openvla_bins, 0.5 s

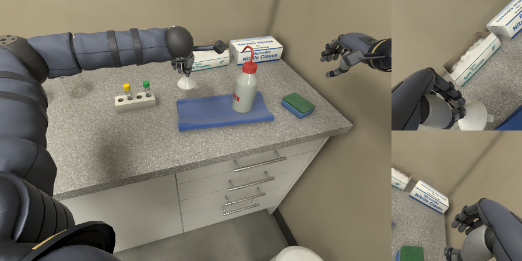R 370 -182 572, -3 25 97, -6 -97 24, 33, tips 15 23 124, 21 70 125, 4 70 125, -12 71 121, -28 73 109. L -27 -201 692, 0 47 89, 1 89 -47, 2, tips 15 -38 124, 21 -54 126, 4 -56 125, -12 -49 121, -27 -51 110. Camera 1405, 0 -67 -74

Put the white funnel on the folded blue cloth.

128 128 128 128 128 128 88 128 128 128 128 128 128 128 128 128 128 128 128 128 128 128 166 181 112 122 127 128 0 128 128 128 128 128 128 128 128 128 128 128 128 128 128 128
